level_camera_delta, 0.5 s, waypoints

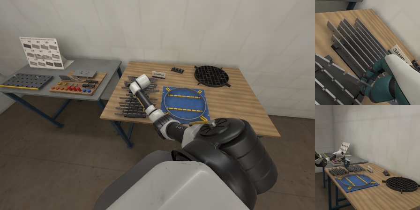R -119 616 614, -1 100 1, -15 -1 99, 0, tips 15 39 124, 24 53 125, 7 54 125, -10 41 57, -22 41 51. Base. Head -38 52. Camera 698, 0 79 61, 100 0 0

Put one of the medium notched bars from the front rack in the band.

R576500485501456501500t501513495i498493497m499495497r500502499l501499500 B500500500
